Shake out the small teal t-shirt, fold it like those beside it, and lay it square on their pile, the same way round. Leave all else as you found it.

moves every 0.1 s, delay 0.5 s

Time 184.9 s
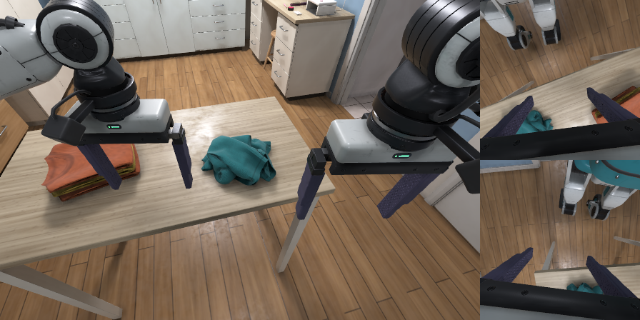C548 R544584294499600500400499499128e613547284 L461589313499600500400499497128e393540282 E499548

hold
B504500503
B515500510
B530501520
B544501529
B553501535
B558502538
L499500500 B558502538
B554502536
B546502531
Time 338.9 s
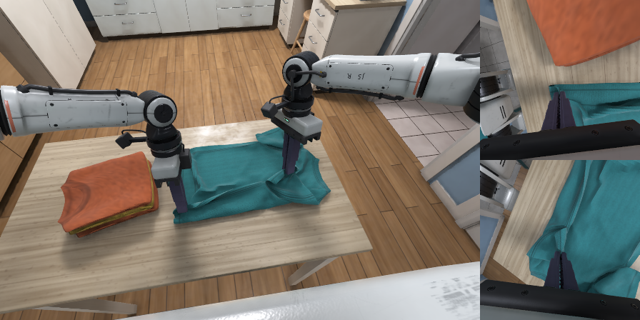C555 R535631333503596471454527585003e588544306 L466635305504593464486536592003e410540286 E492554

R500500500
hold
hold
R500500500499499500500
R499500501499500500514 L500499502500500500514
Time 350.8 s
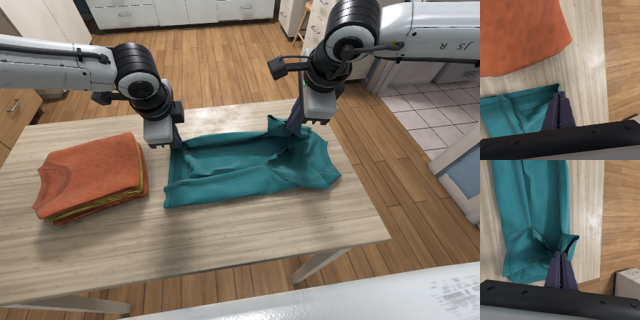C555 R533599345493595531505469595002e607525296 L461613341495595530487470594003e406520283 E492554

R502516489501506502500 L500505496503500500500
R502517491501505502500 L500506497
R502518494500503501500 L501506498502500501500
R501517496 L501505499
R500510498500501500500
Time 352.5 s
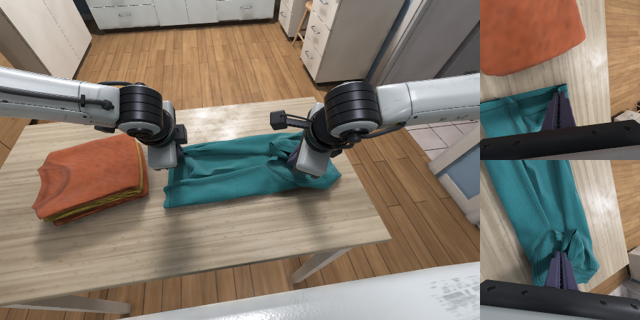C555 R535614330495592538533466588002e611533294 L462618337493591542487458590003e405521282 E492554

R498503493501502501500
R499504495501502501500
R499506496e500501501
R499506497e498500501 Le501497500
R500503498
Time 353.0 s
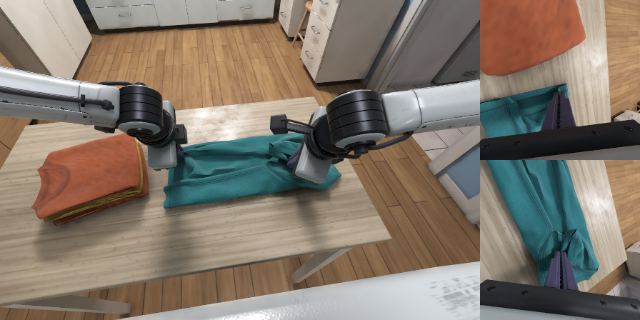C555 R534612326494591541537464586002e611533294 L462618337493591542487458590003e405521282 E492554

R500501499
hold
hold
hold
hold
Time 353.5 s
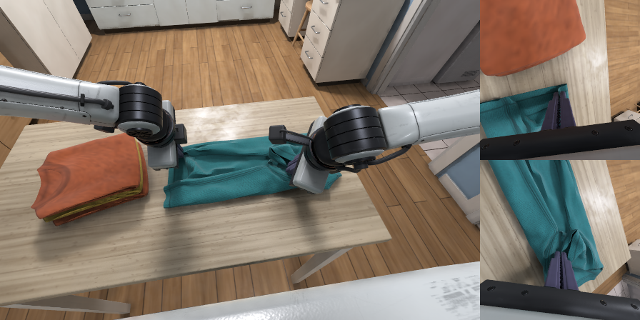C555 R534615324494590542539463584002e611534295 L462618337493591542487458590003e405521282 E492554

R499499498501500500512 L500499497500500500514
R498498496501500500522 L500498495500500500521
R498497494 L500497495
R498497494500501501524 L500497494500500500523
R497496493 L501497491
R497495492499500500500 L501496488500499499505
R496489490498502500500 L502493483499494498500
R496483490496505501506 L501489480497488496504
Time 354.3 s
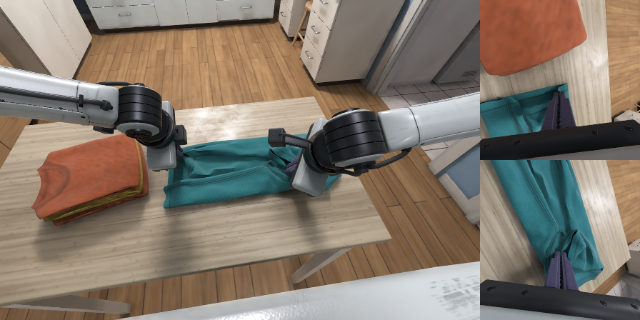C555 R533615323494590543539462584002e610535295 L462617336493591542487458590003e405520282 E492554

R502478495495507502500 L499484479496484494500
R510475502495508502504 L497480479496483494504e491487491
R518472511494508501500 L494478478496484494500
R523473517494507501500 L491479478496484494500
R527479521495507502500 L488482477495483494500
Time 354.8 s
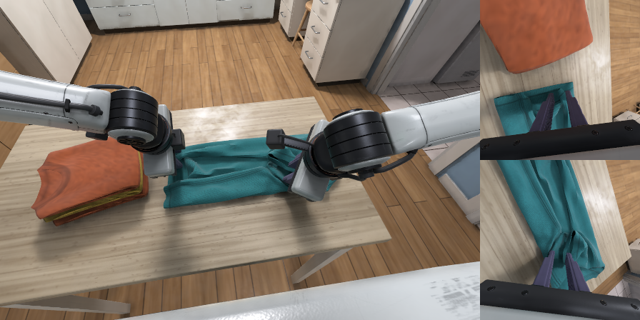C555 R532611318494591542541464584026e609534296 L463615330493591541483458589028e403519281 E492554

R530486522495508502500 L489485478495483494500
R529491521495508501500e514496485 L490490480496483494500
R526494517495508501500 L491494483496484494500
R520496512495507501500 L492496488495484494500
R513498508495507501500 L495497493496485495500
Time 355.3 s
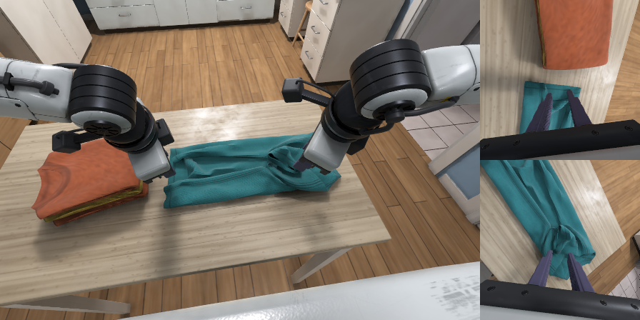C555 R538597321497594533554474580036e615527290 L461604318493594533452468582036e397514275 E492554

R506499504 L498499497497490497500
hold
R500500500500500500500
hold
R499500500500501500503 L500500500500500500500
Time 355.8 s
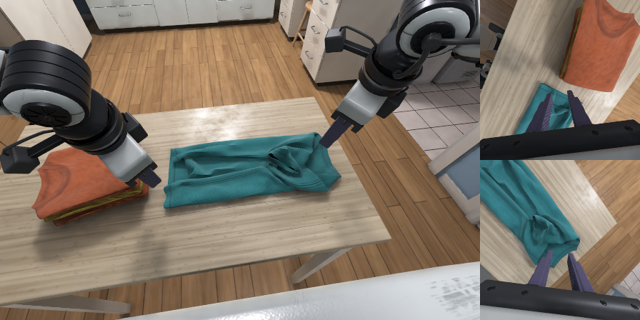C555 R552592331497597524565484574036e622526283 L455599308496597523426481564036e389513267 E492554

R494501502500503501500 L500500500501497499500
R487503505499506501494 L501500500501493498500
R480504506499509501500 L503501500500490496500e500498499
R477504506499512502487 L504502500500488495500
R477505506499512502500 L504501499501487496500
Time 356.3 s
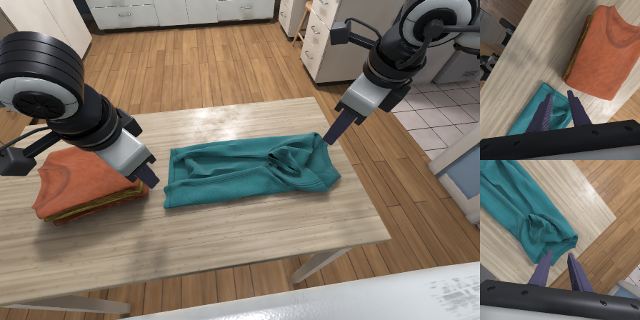C555 R554592332498598521568486572036e622526282 L455598308496598520420485558036e388513266 E492554

R478505506498512502484 L505501499501487496500
R479506506498512502500 L505502499501487495500
R480507506499512502496 L505503499501486495500
R482508506499512503500 L504503498501486495500
R483508506499512503497 L505502499500487496500
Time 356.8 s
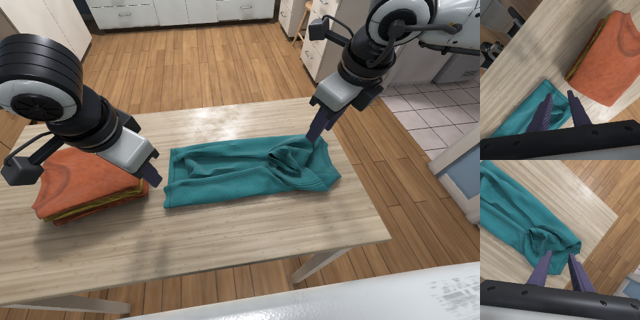C555 R545594334498598520579489560029e616526289 L456598308499598521410490543036e388513266 E492554

R483509505499512502500 L505503499500487496500
R483510504499512502500e483500510 L505504498501487495500
R485513504499510502500 L505505496501489496500
R486516504499507502500 L505505495500490497500
R488521503499506501500 L506505496500491497500
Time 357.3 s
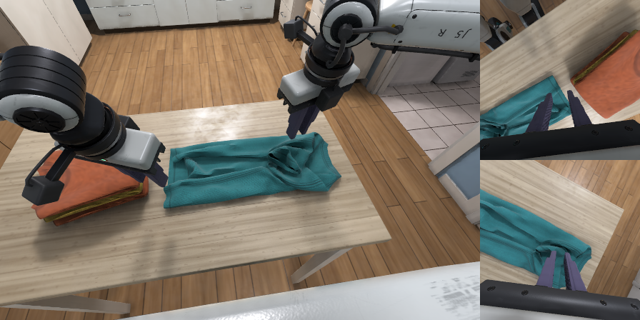C555 R535597337499599517590494542019e606527298 L458599307501597523402496521036e388514267 E492554

R489523503499506501503 L505504497501491497500
R493519500500505501500 L503503497501493497500
R496513496500504501500 L502502499500495498500e500499500
R499509487500502501495 L501501500500497499500
R501508478 L500500500
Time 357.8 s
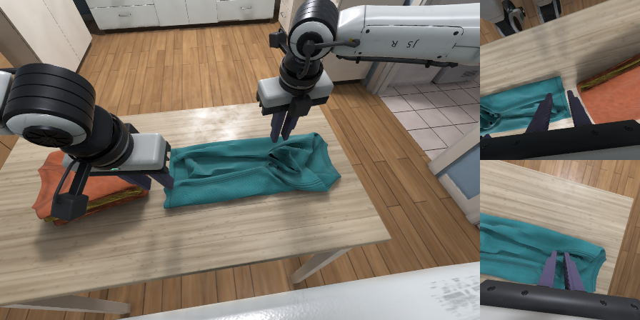C555 R526604340499599514597498524016e597529303 L461602306503597524400503498036e389516268 E492554

R502509475
R502510475
R502507480
R501501486
R500490491
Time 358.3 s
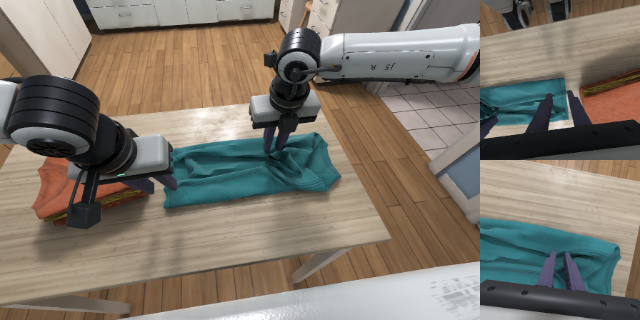C555 R522613338498599513599500516019e594533304 L463603305504597525401508486036e389517269 E492554

R498480495500500500505
R496476497e496486501
R495477498e496485501
R494478500
R492480501499500500503
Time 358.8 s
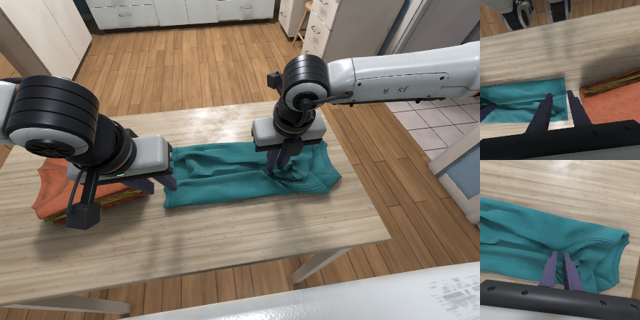C555 R523616326498599514599500516015e598535303 L463603305504597525401508486036e389517268 E492554

R490481501
R490484501
R492487502
R494492502
R497496502
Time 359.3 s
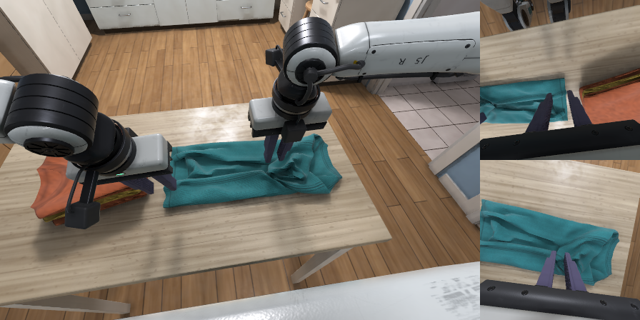C555 R521604325498599514599500516020e597528303 L463603305504597525401508486036e389517268 E492554

R499499501500500500505
hold
hold
hold
R500500500500500500497
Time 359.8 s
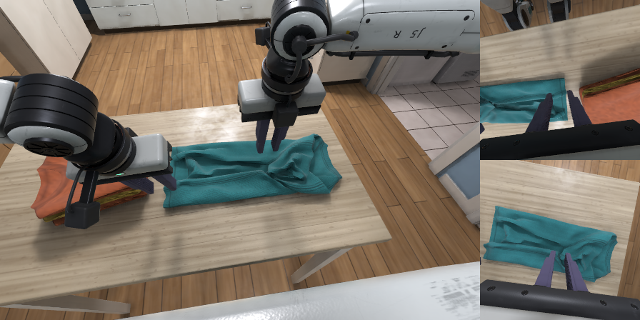C555 R517596325498599513599500515023e593525304 L463603305504597525401508486036e389517268 E492554

hold
hold
R492500503501500499508
R483500506 L500500499
R475501507501500499500
R470502508502500499504 L500501500
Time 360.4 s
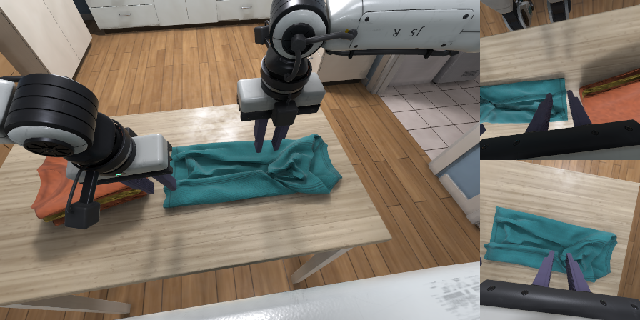C555 R517596326498599513599500515028e592524304 L463603305504597525401508486036e389517268 E492554

R468503510502500499500 L500502500
R469503510501501499500 L500503499499499499500
R470502509502501499500 L500503499
R470501507502500499503 L500503499
R470502507502500500500 L500504499
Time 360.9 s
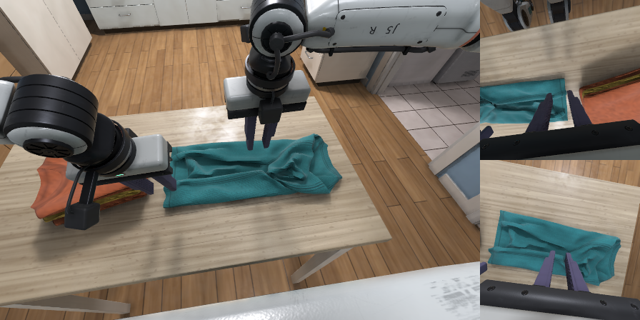C555 R510596328500599514599498515026e585524307 L463603305504597525401508486036e389517268 E492554

R470504507502500500500 L500505500
R470505506502500499500 L500505500
R470505506502501499500 L499504500
R468507506 L499504500
R467509507502500500505 L499505500
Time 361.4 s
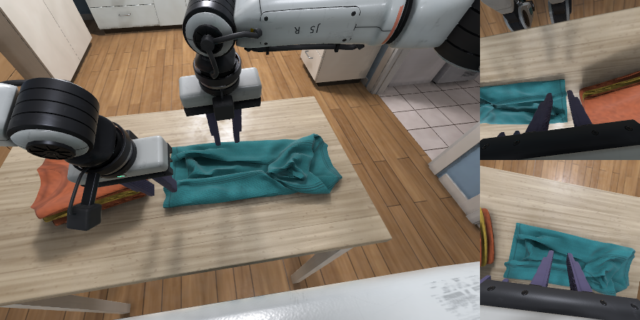C555 R493597332503599517599495514031e566525310 L463604305505597525401508485036e389517268 E492554

R466512507502500499500 L500506500
R468515507502500499500 L501506500
R474518505 L500507499
R481519503502500500505 L500509499
R488521501502500500505 L500514499e501505503
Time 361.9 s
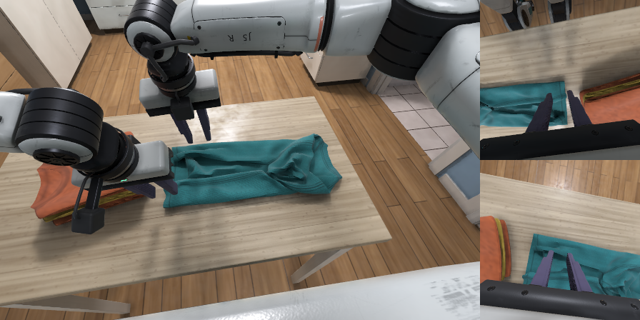C555 R476600336505598519599493513031e547527309 L462606305505597525401508485036e389519269 E492554

R493523500501500500505 L500517500e504506505
R497520501500500500505 L500516500
R498516501500500501497 L501512500
R500508500 L500506500
L500502500
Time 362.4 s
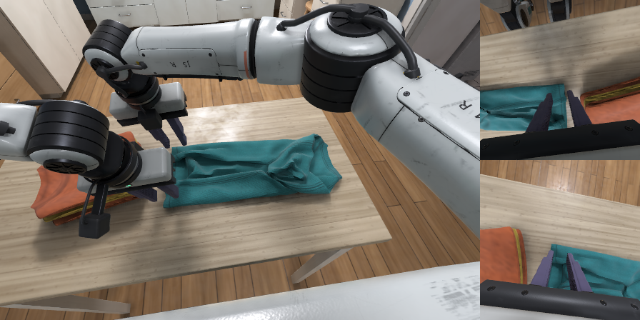C555 R461609339507597521599490513031e528534303 L462610304504597525401508485036e389521270 E492554

R500500501
hold
hold
hold
hold
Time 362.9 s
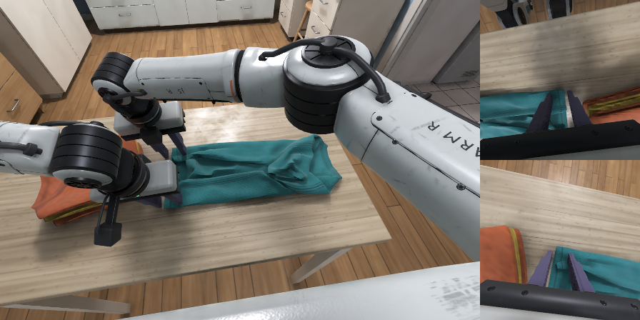C555 R459619339506597522599491513033e526539301 L463618304505597525401508485036e390525272 E492554

R500502500 L500501501
R500503500 L500502501
R500503501 L500503501
R501503501500500500493 L500503501500500500494
L501502500
R502503501500500500490 L502501500500500500489
R503504501 L503501501
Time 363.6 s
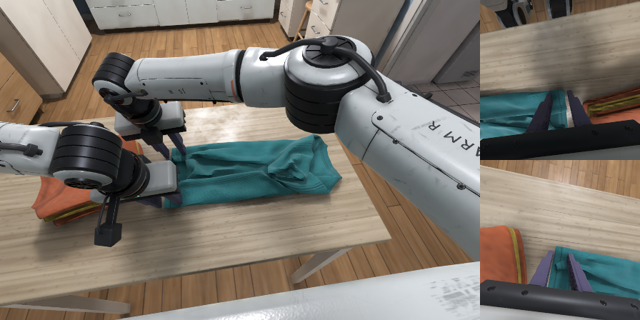C555 R459619339506597522599491513034e526539301 L463618305505597525401508485036e390525272 E492554

R504503501500500500490 L504501501500500500485
R502504501500500500494 L503501501500500500500
R503504501500500500490 L503502501500500500493
R502504500 L503502501
R502504500500500500495 L502502501500500500496
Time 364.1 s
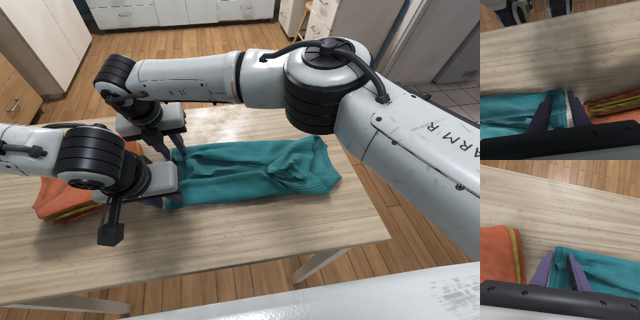C555 R459619339506597522599491512033e526540302 L463619305504597525401508485035e391526272 E492554

R503504500 L502503500
R503504500499500500495 L502503500499500500495
R504504501 L504503500
R505504501 L504503500
L502503500
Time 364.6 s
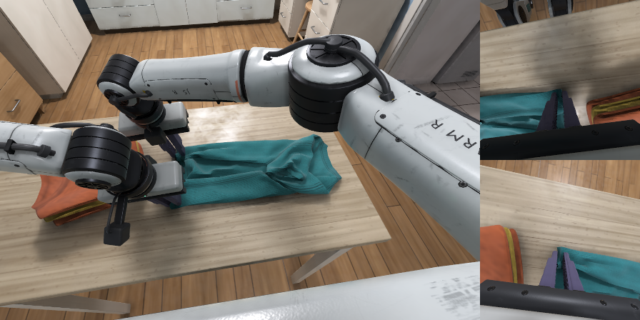C555 R460619340507597522599490512014e527539302 L465619305504597525401508485013e392526274 E492554

R502503500500500500500
hold
R501504501
hold
hold
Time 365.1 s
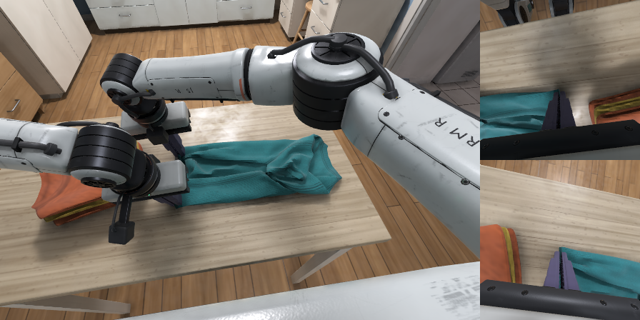C555 R462619340507597522599490512004e528539303 L466619306504597525401508485003e393526275 E492554

R505496501 L504496500500500499500
R508488501499500501500 L508489500
R510483502 L510485500499501499500
R510482501499500501500 L511484500499501499500
R511483501498500501500 L512484501499500498500
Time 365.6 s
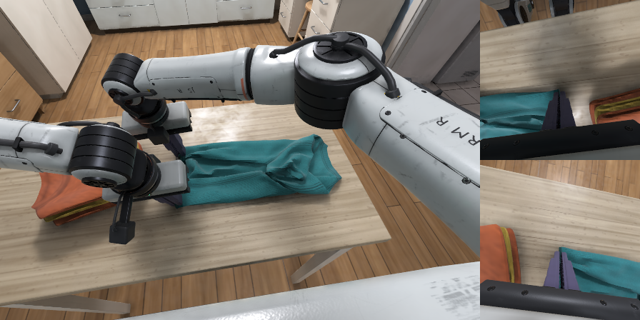C555 R462619340507597522599491512004e529539303 L466619306504597525401508485003e393526275 E492554

R513483502498500501500 L514483501499500498500
R515481503499500502500 L515481501499501498500
R516480502498500502500 L515480501499501498500
R517480502 L515480502499501498500e508489503
R517480501498500501500 L515480503499501498500e508488503
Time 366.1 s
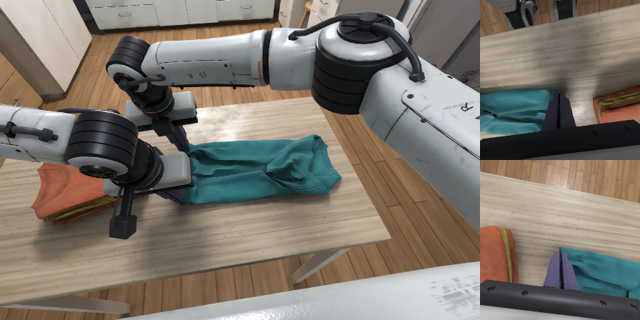C555 R466613340505598521599492513004e534535306 L470613305506597524401510486003e395523276 E492554

R517479501498500502500 L517481503499501497500e508490503
R518479502498500502500 L519480503499500497500
R520481503498500502500 L520480502499500497500
R520482503497500502500 L520480502499501497500
R522483503497500502500 L522481503499501497500
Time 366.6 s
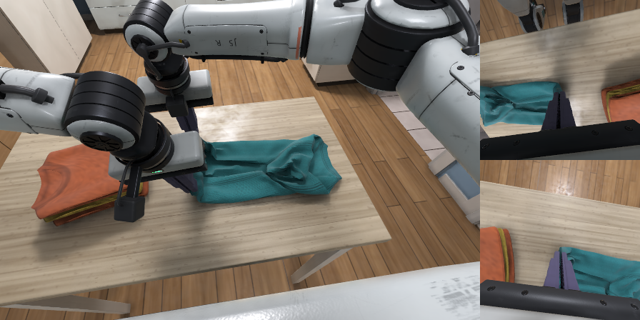C555 R473603341502598519599495513004e545529309 L477604306510597522402513487003e399518277 E492554

R523484502498500502500 L523483503499501497500
R523486502498501502500 L523485504499501497500
R523487503497501502500 L523486504499501496500
R523489502497500502500 L523489504499501496500
R524491500497500502500 L524492503498501497500e516497506
